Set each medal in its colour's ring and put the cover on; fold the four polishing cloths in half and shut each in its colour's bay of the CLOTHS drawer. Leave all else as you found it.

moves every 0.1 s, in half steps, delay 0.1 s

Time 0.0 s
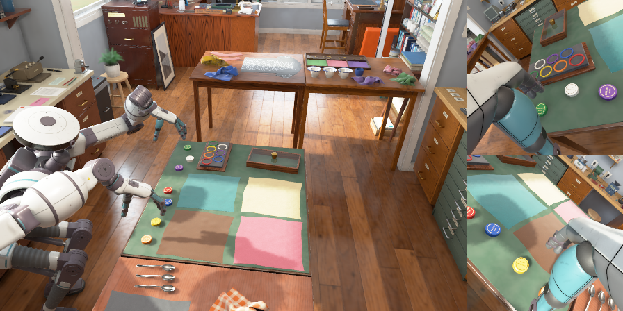C534 R412740511500600500598500518119t521487652i530630654m506630655e318693413 L418739650500600500402500482119t521514652i530370654m506370654e349757723

hold
E490501
E465504
E431508
E402511
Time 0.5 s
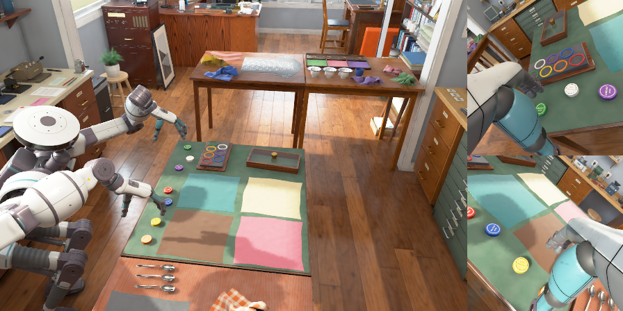C534 R412740511500600500598500518119t521487652i530630654m506630655e318693413 L418739650500600500402500482119t521514652i530370654m506370654e349757723

E390513
E398512
E426509
hold
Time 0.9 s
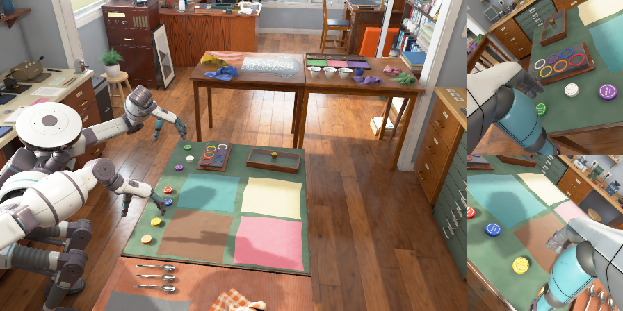C534 R412740511500600500598500518119t521487652i530630654m506630655e318693413 L418739650500600500402500482119t521514652i530370654m506370654e349757723

hold
hold
hold
hold
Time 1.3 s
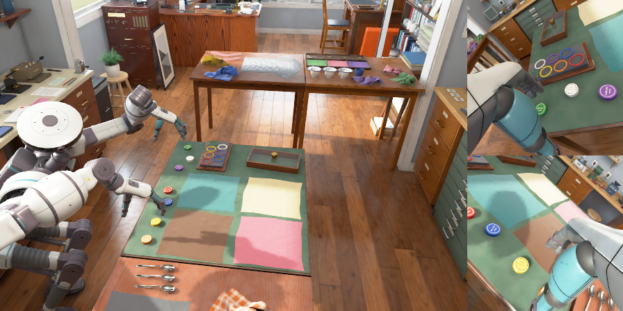C534 R412740511500600500598500518119t521487652i530630654m506630655e318693413 L418739650500600500402500482119t521514652i530370654m506370654e349757723

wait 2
E508500
E529500
E559502
E592503
E621504
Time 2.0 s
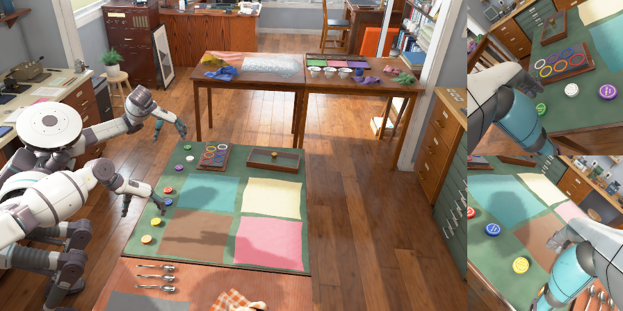C534 R412740511500600500598500518119t521487652i530630654m506630655e318693413 L418739650500600500402500482119t521514652i530370654m506370654e349757723

E643505
E656505
E660506
E653505
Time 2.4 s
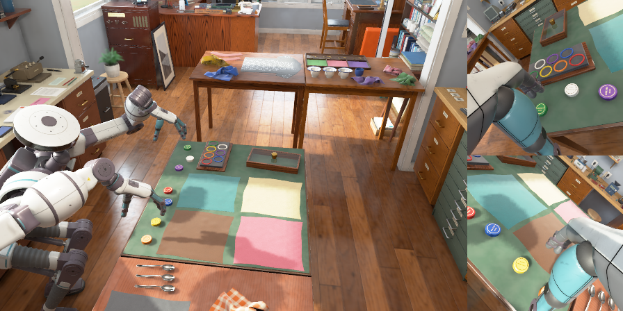C534 R412740511500600500598500518119t521487652i530630654m506630655e318693413 L418739650500600500402500482119t521514652i530370654m506370654e349757723

E636505
E610504
E577503
hold
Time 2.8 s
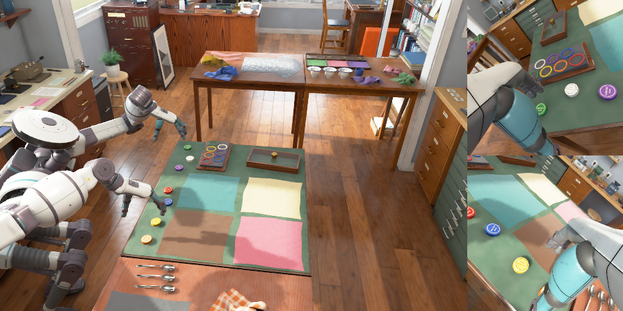C534 R412740511500600500598500518119t521487652i530630654m506630655e318693413 L418739650500600500402500482119t521514652i530370654m506370654e349757723

hold
hold
hold
hold
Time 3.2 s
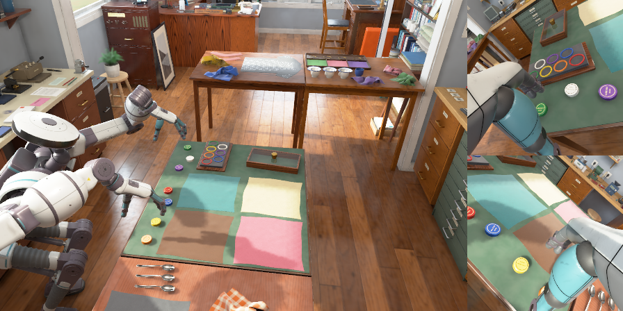C534 R412740511500600500598500518119t521487652i530630654m506630655e318693413 L418739650500600500402500482119t521514652i530370654m506370654e349757723

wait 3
R500502500 L500502500
Re500494500 Le495498502
Re501488498 Le490494502
Re501484498 L500500500e488492503
Re501482498 Le486492502
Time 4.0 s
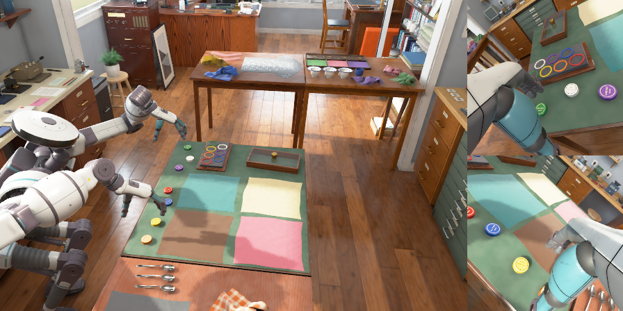C534 R412740511500600500598500518119t521487652i530630654m506630655e318692413 L418739650500600500402500482119t521514652i530370654m506370654e349756723

Re503480499 Le483490503
R502502501e503476497 Le479486503
Re503472497 L500502500e476484504
R500502500e501468498 Le473480505
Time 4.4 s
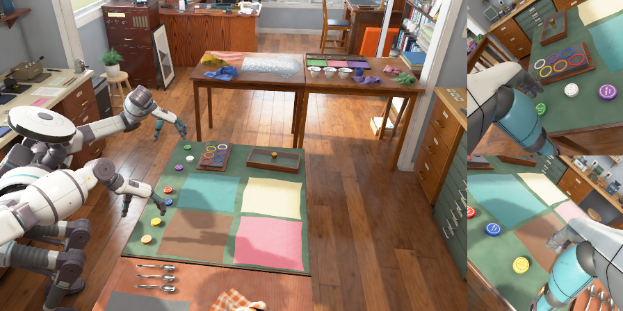C534 R412740511500600500598500518119t521487652i530630654m506630655e318688412 L418739650500600500402500482119t521514652i530370654m506370654e345754723

Re501466498 Le472480505
Re503462497 L500502500e470478504
Re505460498 Le468476503
Re505458498 Le468474503
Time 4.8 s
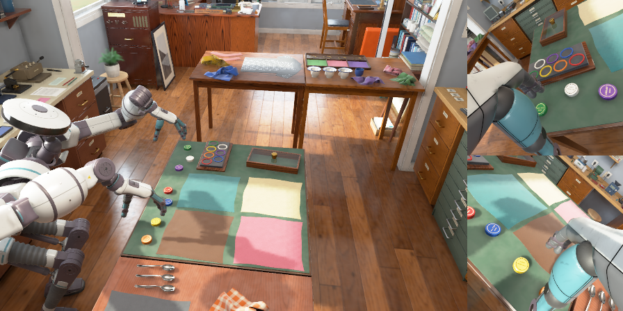C534 R412740511500600500598500518119t521487652i530630654m506630655e319680412 L418739650500600500402500482119t521514652i530370654m506370654e340749724

Re506458501 Le468474503
Re506458501 Le468472503
Re506458501 Le470472504
Re508460502 Le472474503
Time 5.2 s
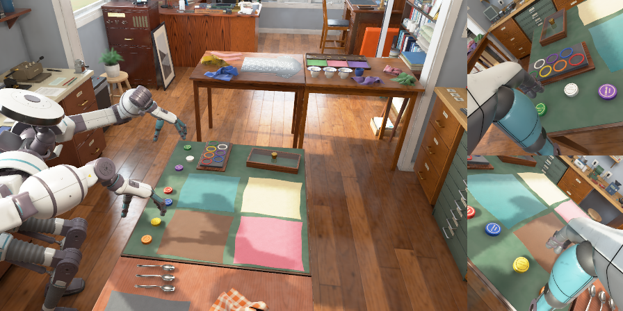C534 R412740511500600500598500518119t521487652i530630654m506630655e320671412 L418739650500600500402500482119t521514652i530370654m506370654e333744725

Re508464502 Le473474501
Re509464500 Le473474501
Re511462501 Le473472501
Re510462502 Le473472501
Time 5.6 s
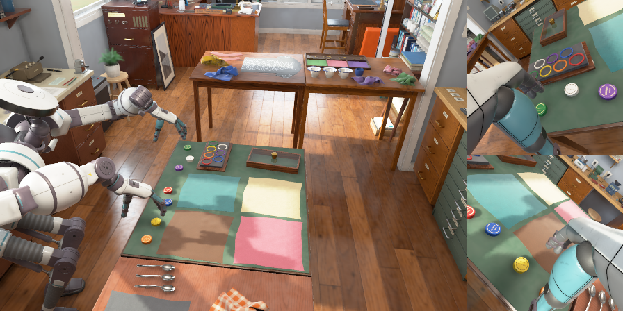C534 R412740511500600500598500518119t521487652i530630654m506630655e322663413 L418739650500600500402500482119t521514652i530370654m506370654e328738725

Re510464502 Le475472502
Re510468502 Le478474501
R500498500e511470501 Le480474500
Re511470501 L498498499e480474500
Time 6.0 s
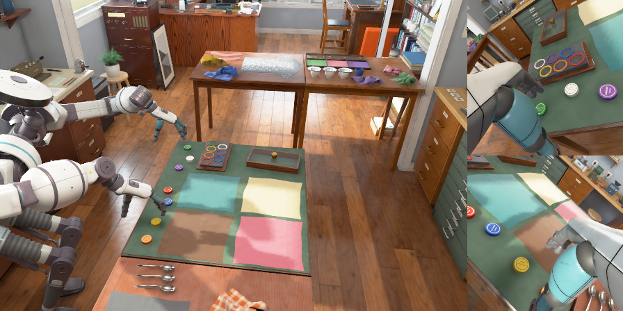C534 R412740511500600500598500518119t521487652i530630654m506630655e325655413 L418739650500600500402500482119t521514652i530370654m506370654e323732725

Re512468503 Le480472500
Re512468503 L500498500e480472500
Re510474502 Le483476499
Re508482502 Le487482499
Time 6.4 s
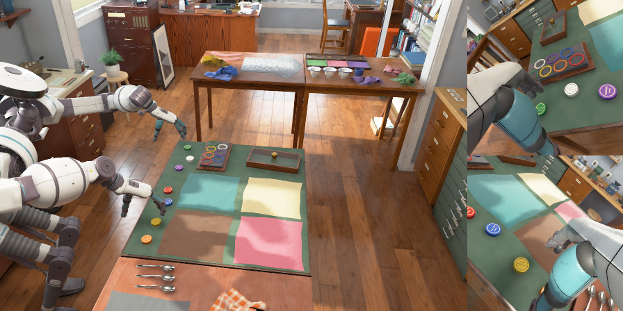C534 R412740511500600500598500518119t521487652i530630654m506630655e327648414 L418739650500600500402500482119t521514652i530370654m506370654e319726725

Re504486500 L500500500e491488500
R500498500e502490501 Le493490501
Re502492501 Le496492500
R500496500
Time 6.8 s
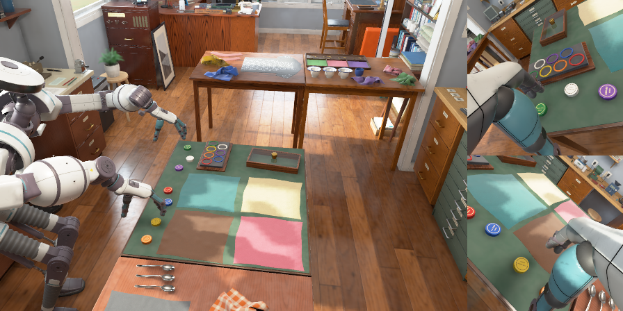C534 R412740511500600500598500518119t521487652i530630654m506630655e329645414 L418739650500600500402500482119t521514652i530370654m506370654e317723725

L500498500
hold
hold
L508502506500504500500t500497501i500503501m500503500
L517508512500508500500t500494501i500506501m500507500
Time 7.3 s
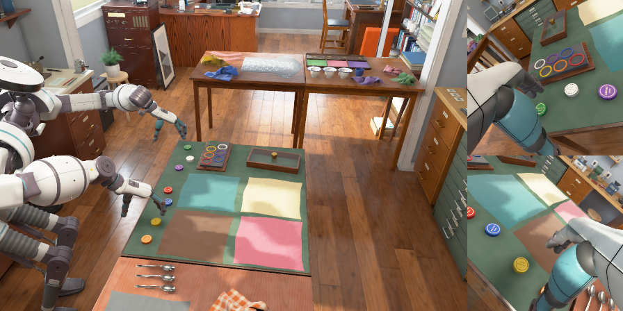C534 R412740511500600500598500518119t521487652i530630654m506630655e329644414 L418739650500600500402500482119t521514652i530370654m506370654e317723725

R500500500 L527514519500512500500t500491501i500509501m500510500
L533518524500516500500t500490500i500510500m500511500
L542524533500522500500t500490500i500510500m500511500
L550528540498524499500t500489500i500510500m500511500
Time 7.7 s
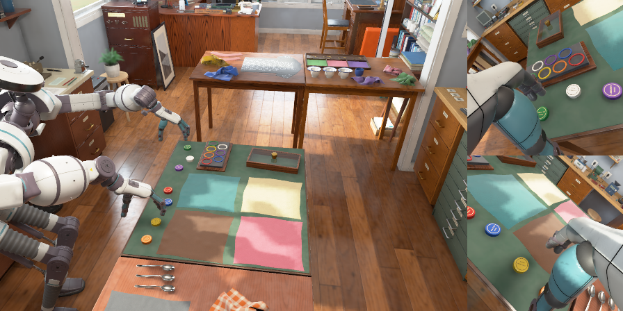C534 R412740511500600500598500518119t521487652i530630654m506630655e329644414 L423741653499600500400499491104t522504653i530380655m506380654e316723725

L550528540499522497500t500489500i500510500m500511500
L544524533499520497500t500488500i500511500m500511500e498498499
L536518523501518498500t500489500i500511500m500511500
L527512517501514498500t500497500i500501500m500501500
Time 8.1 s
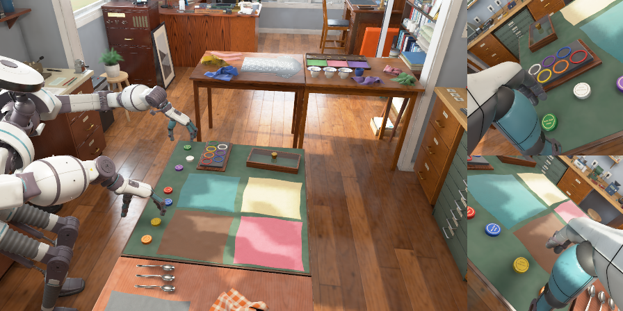C534 R412740511500600500598500518119t521487652i530630654m506630655e329644414 L433747661499600500400499507077t522491653i530394655m506394654e315723725

L517510510498510499500t500485499i500509499m500505499
L512506508498506499500t499500500i500502500m500502500
Lt500498500i500504500m500504500
L502500501
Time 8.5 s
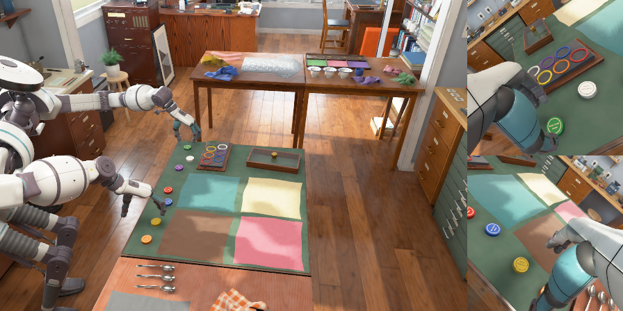C534 R412740511500600500598500518119t521487652i530630654m506630655e329644414 L437749663500600500401500515058t521479653i530402654m506400654e316723725

hold
hold
L500510500
L500522500
L500532500
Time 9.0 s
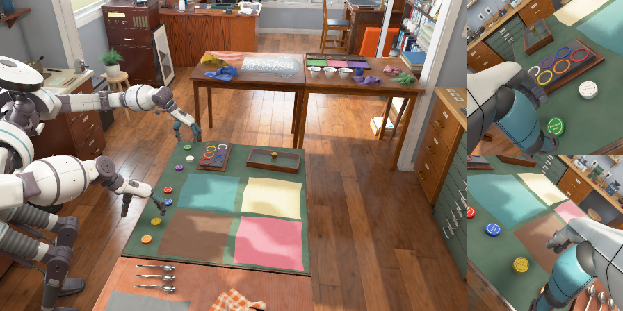C534 R412740511500600500598500518119t521487652i530630654m506630655e329644414 L437750664500600500401500515060t521482653i530402655m506402654e316724725

L501536498
L501536498
L501534498
L500526500
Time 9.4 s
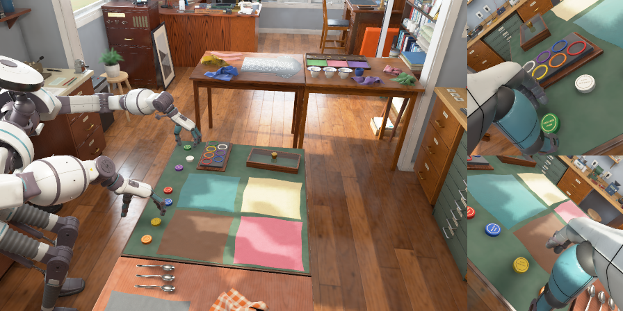C534 R412740511500600500598500518119t521487652i530630654m506630655e329644414 L437757663500600500401500515060t521482653i530402655m506402654e315727724

L500516500
L499508502503500499500
hold
Li500499500
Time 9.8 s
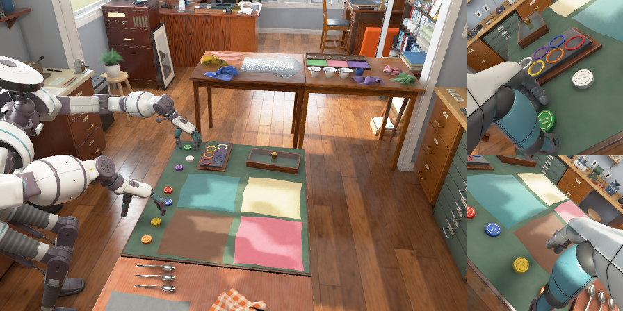C534 R412740511500600500598500518119t521487652i530630654m506630655e329644414 L438761663500600500401500515060t522482653i530402655m506402654e314728724

hold
Lt500499500i500502500m500501500
Lt500496500i500505500m500505500
hold
Lt500495500i500505500m500505500
Li500506500m500505500
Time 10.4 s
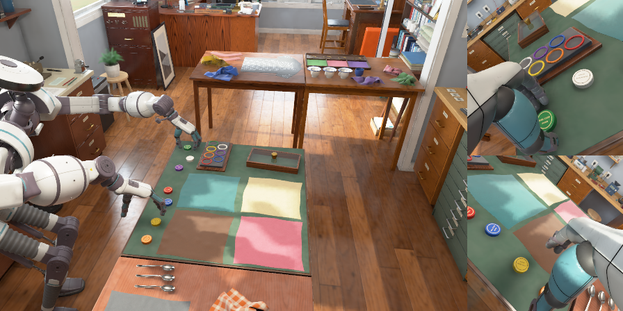C534 R412740511500600500598500518119t521487652i530630654m506630655e329644414 L438761663501600501401500515055t522480653i530404655m506405654e314728724

Lt500496500m500505500
Lt500496500i500506500m500505500
Lt500496500i500506500m500505500
L500502500t500495500i500507500m500505500
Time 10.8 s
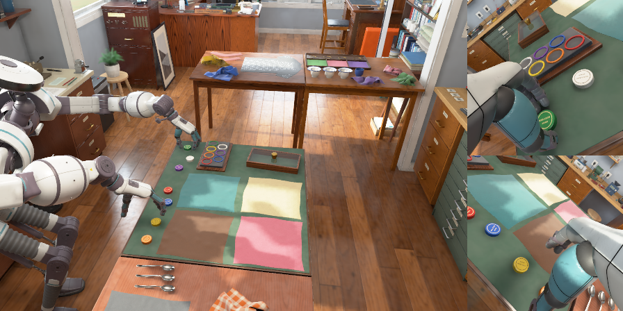C534 R412740511500600500598500518119t521487652i530630654m506630655e329644414 L438761663501600501401501515047t522477653i530408655m506411654e314728724

L500500500t500495500i500507499m500505500
Lt499495500i500507499m500505500
Lt499495500i500507500m500505500
Lt499495500m500505500
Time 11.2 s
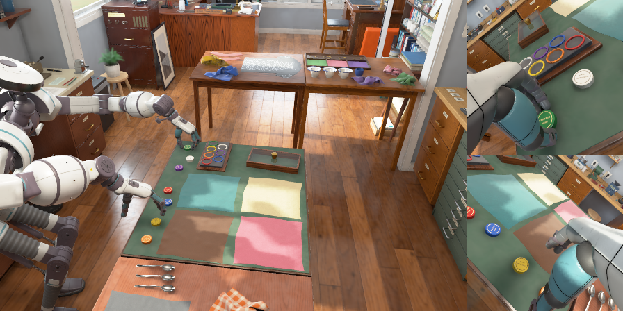C534 R412740511500600500598500518119t521487652i530630654m506630655e329644414 L438761663500600501401500515035t522473653i530416654m506417654e314728724

Lt500499500i500499500m500501500
Lt500494499i500502499m500501499
L499500502t501490498i500505498m500502499
Lt501487497i500507498m500504498
hold
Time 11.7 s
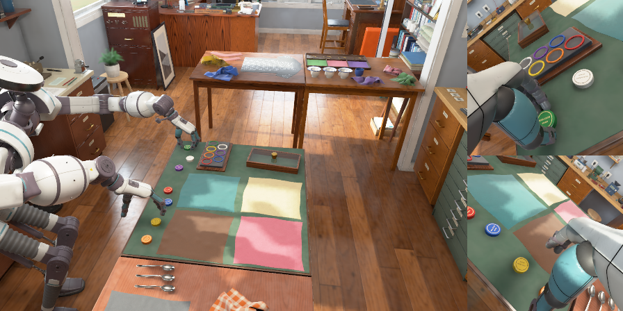C534 R412740511500600500598500518119t521487652i530630654m506630655e329644414 L437761663500600501401500515032t522470654i530418655m506419655e314728724

Lt501487497i499508498m500506498
L501496498t500490498i499507499m500505499
L500490500t500492498i500506499m500504499
L500482500
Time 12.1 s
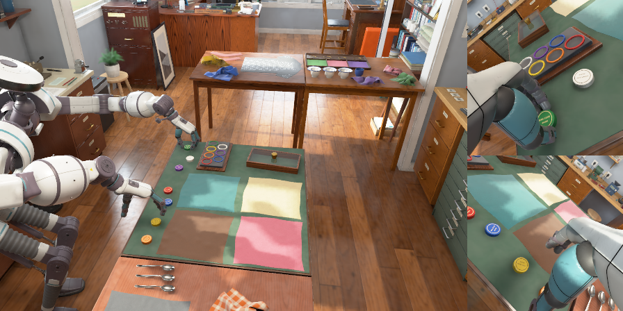C534 R412740511500600500598500518119t521487652i530630654m506630655e329644414 L438760664500600501401500515030t522469653i530419655m506419654e314728724

L499476502497500501500
L500472500e505484504
L502472501t500490498
L502478501t500488498i499507498m501505498
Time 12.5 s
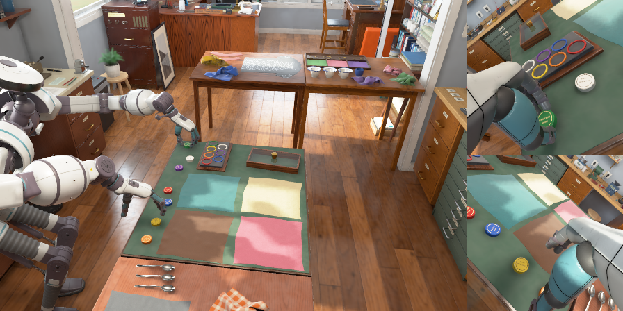C534 R412740511500600500598500518119t521487652i530630654m506630655e329644414 L437756664500600500401500515031t522470653i530419655m505419655e315726724

L499488502t501487498i499508498
L499492502
L500496500
hold
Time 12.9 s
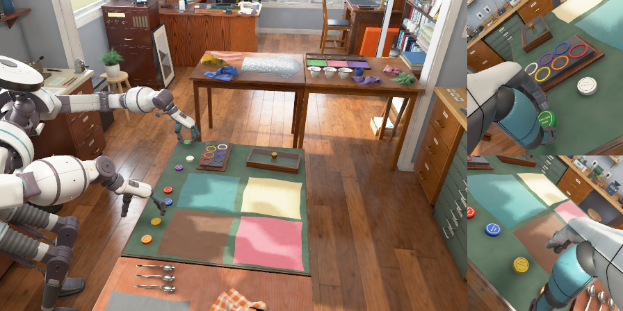C534 R412740511500600500598500518119t521487652i530630654m506630655e329644414 L438753664500600500401500515030t522470653i530419655m506419654e315725725

hold
L506494501
L515486500
L528482502
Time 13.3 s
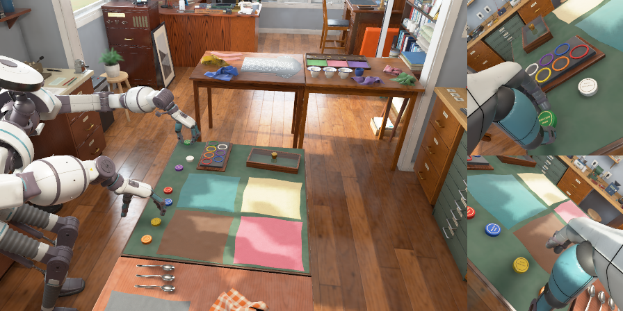C534 R412740511500600500598500518119t521487652i530630654m506630655e329644414 L438752664500600500401500515030t522470653i530419655m506419654e316725724

L537484501
L547488502
L554492503
L558496502
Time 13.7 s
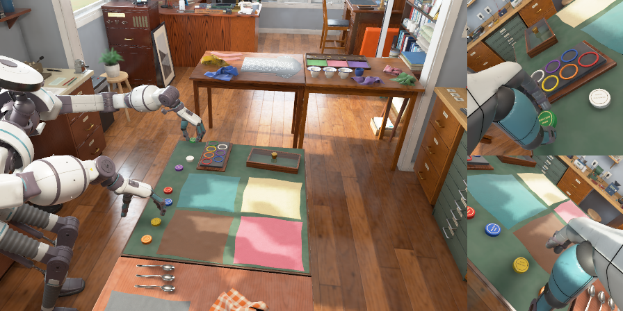C534 R412740511500600500598500518119t521487652i530630654m506630655e329644414 L447749664500600499401500515030t522470653i530419655m506419654e322724721

L561498501
L563498502
L559500505e543490473
L557498506
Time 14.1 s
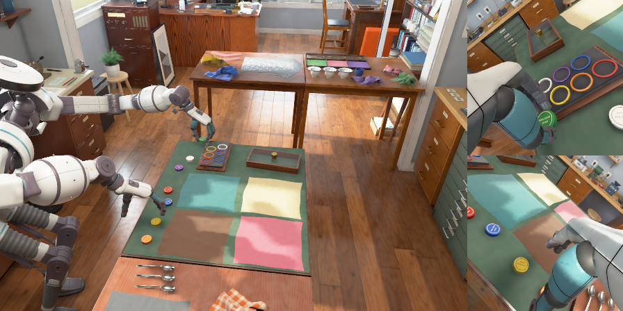C534 R412740511500600500598500518119t521487652i530630654m506630655e329644414 L460749665499600499401499516030t522470653i530419655m506419654e332724715

L550500505
L540506503
L528510502
L516510503
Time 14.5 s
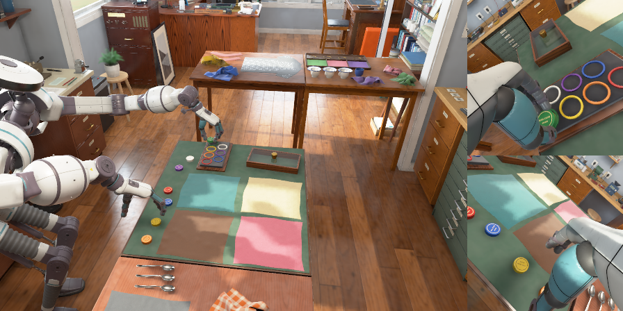C534 R412740511500600500598500518119t521487652i530630654m506630655e329644414 L470750666499600499401499515030t522470653i530419655m506419654e340723709

L511508501
hold
hold
hold
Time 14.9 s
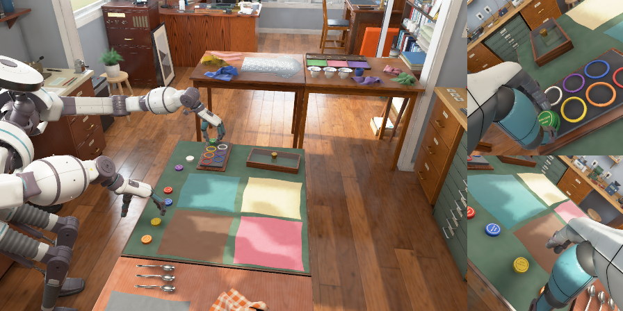C534 R412740511500600500598500518119t521487652i530630654m506630655e329644414 L471751666500600500401500515030t522470653i530419655m506419654e341723708

L501502503
L505506504
L506508505
L505506502
L504504502
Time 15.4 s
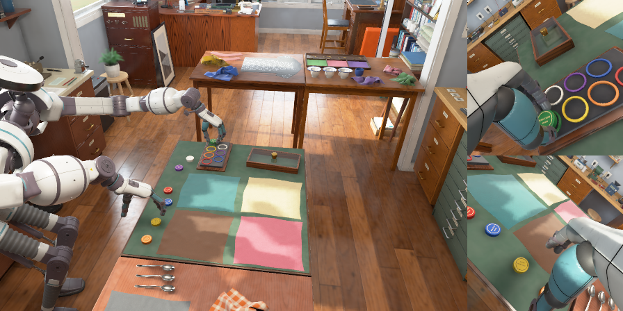C534 R412740511500600500598500518119t521487652i530630654m506630655e329644414 L472753667500600500401500515030t522470653i530419655m506419654e342724707

hold
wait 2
L497502501
L497504503
L497506503
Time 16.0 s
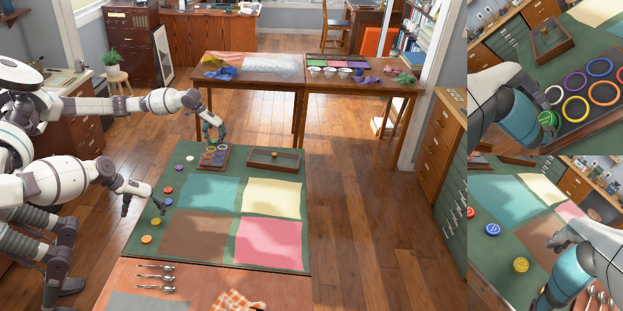C534 R412740511500600500598500518119t521487652i530630654m506630655e329644414 L473753667500600500401500515030t522470653i530419655m506419654e342724707

L497508501
hold
hold
L500504500
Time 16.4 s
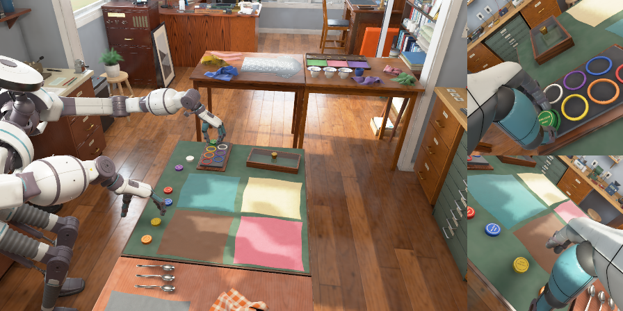C534 R412740511500600500598500518119t521487652i530630654m506630655e329644414 L472754667500600500401500515030t522470653i530419655m506419654e341724707

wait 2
Lt500494499i500504499m500502500
Lt499500500i500501500m500501500
Lt500501500i500499500m500499500
hold
Lt500501500i500499500m500498500
L500504500i500499500
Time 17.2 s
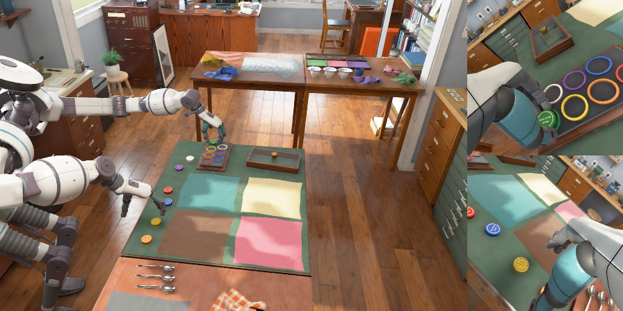C534 R412740511500600500598500518119t521487652i530630654m506630655e329644414 L472754667500600500401500515033t522472654i530418655m506419654e341724707

Lt500505500i500494500m500493501
Lt500507500i500488500m500487501
Li500490500m500484501
Lt500502500
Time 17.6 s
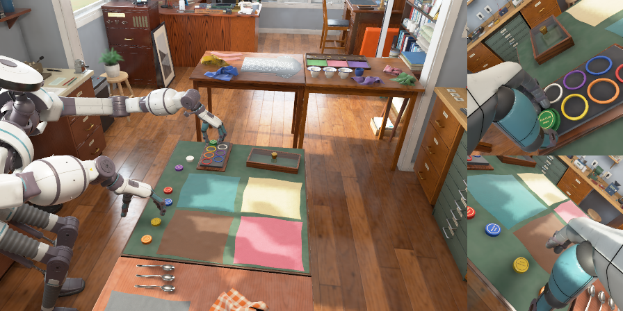C534 R412740511500600500598500518119t521487652i530630654m506630655e329644414 L472754667500600500401500515045t522477654i530412655m506410654e341724707

Li500494500m500498500
Li500493500m500503500
hold
L503498499i500492501
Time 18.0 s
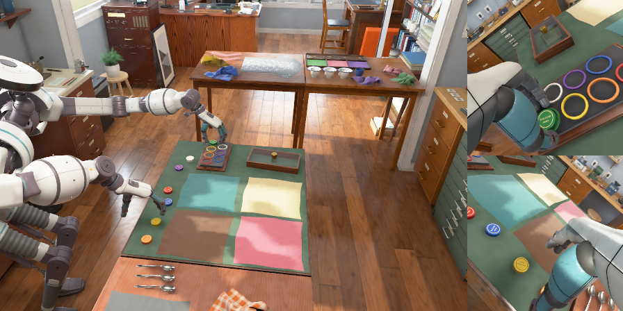C534 R412740511500600500598500518119t521487652i530630654m506630655e329644414 L472754667500600500401500515050t522478654i530410654m506405654e341724708

L503490497
L502482496i501492501
L500476496i501498500
L498468499i500503500
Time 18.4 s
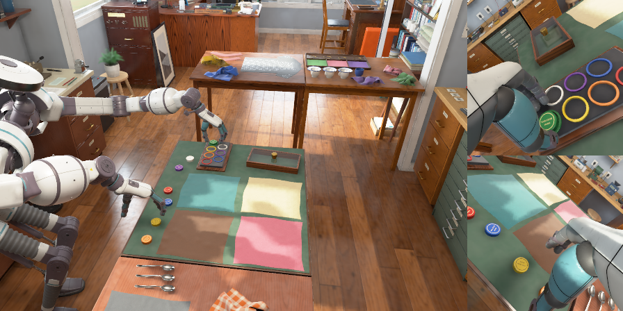C534 R412740511500600500598500518119t521487652i530630654m506630655e329644414 L472752667500600500401500515053t522478654i530402655m506406654e342724707

L498470499i500504500
L500482500i500503500
hold
Li500501500
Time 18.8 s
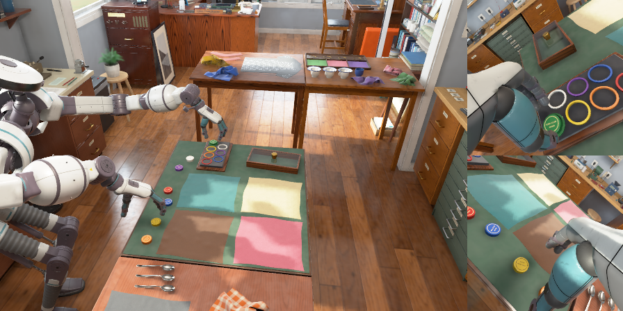C534 R412740511500600500598500518119t521487652i530630654m506630655e329644414 L472747667500600500401500515051t522478654i530406655m506406654e342722708

hold
hold
R499500497
R500500496500502500500
R502498492
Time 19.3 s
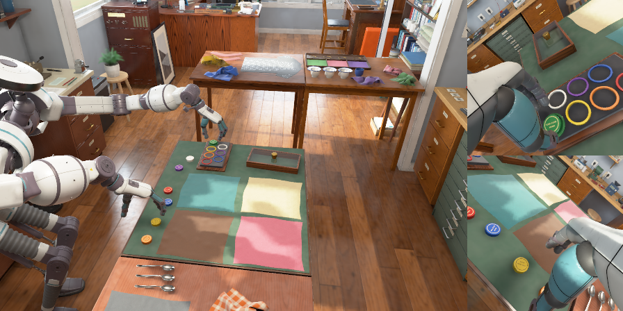C534 R412740511500600500598500518119t521487652i530630654m506630655e329644414 L472747667500600500401500515051t522478654i530407655m506406654e342722708

R502498490500504500500
R502498486500504500500
R501498483501506498500
R502498481501506498500e483508490
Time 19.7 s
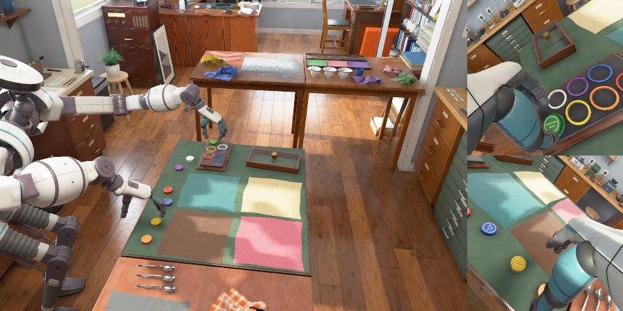C534 R413740509500600500599500515119t521487652i530630654m506630655e327645413 L472747667500600500401500515051t522478654i530407655m506406654e342722708

R501498478498508499500
R502498477498508499500
R502500477500508500500
R501500474501510498500
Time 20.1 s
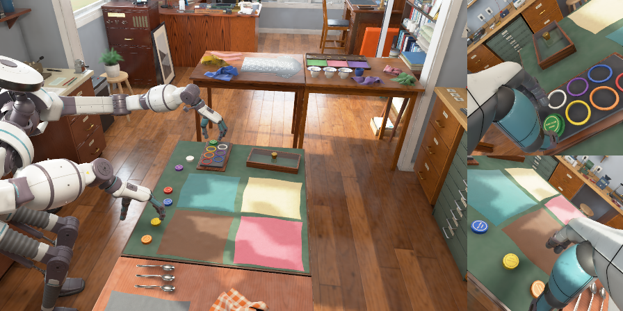C534 R413739505501600500599499510119t521487652i530630654m506630655e324648411 L472747667500600500401500515051t522478654i530407655m506406654e342722708

R500500471501510498500
R500500471501510498500
R501502474502512501500
R501504474502512501500
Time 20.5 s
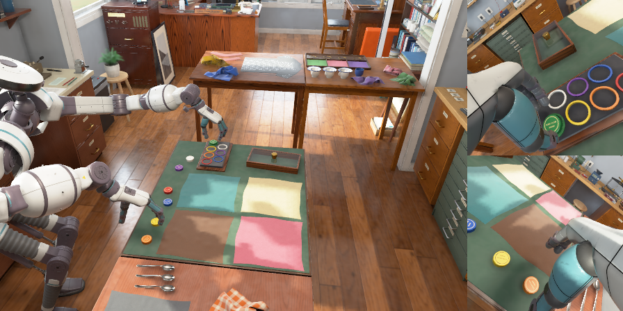C534 R413739499502600501600498503119t521487652i530630654m506630655e319654408 L472747667500600500401500515051t522478654i530407655m506406654e342722708

R500504476502510501500e483526490
R499504478500510500500e482536485
R498506479502512501500e484538486
R499508482503510499500e485538489
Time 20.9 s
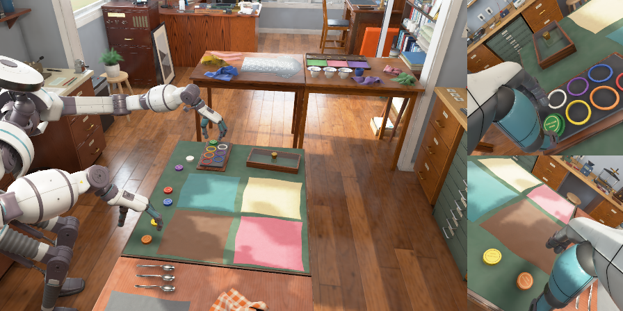C534 R413740494502600503600498495119t521487652i530630654m506630655e315659405 L472747667500600500401500515051t522478654i530407655m506406654e342722708

R500510485502510501500e488542488
R501510489502510501500e493546490
R499512493504510502500e498548495
R499510497504508502500e498546495
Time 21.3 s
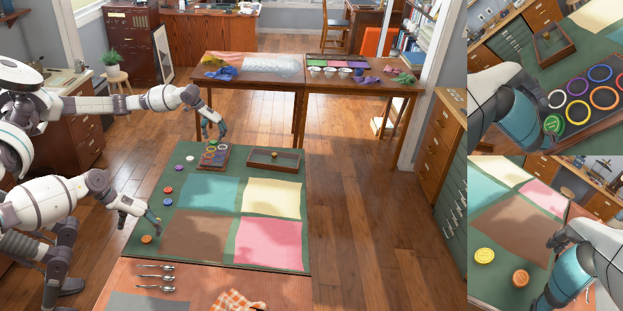C534 R413742491502600505599499487119t521487652i530630654m506630655e313667403 L472747667500600500401500515051t522478654i530407655m506406654e342722708

R500510500504506502500e500548496
R502512505504506502500e507550499
R504510511502506501500e514546502
R503514512501506503500e518548504
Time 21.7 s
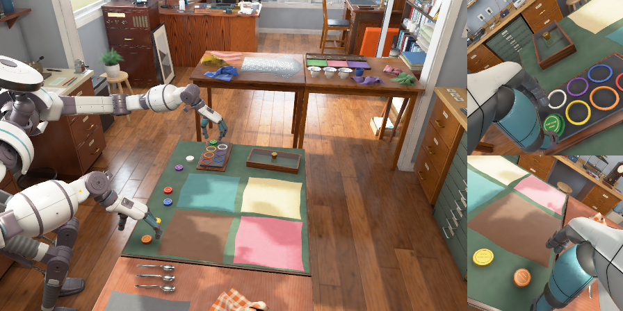C534 R413744491501600508598500482119t521487652i530630654m506630655e313676402 L472747667500600500401500515051t522478654i530407655m506406654e342722707

R504512515503504503500e520548505
R506508520e520544505 L500500500e500500500
R504508524502502501500e523540506 Le501494503
R506506529502502501500e529540509
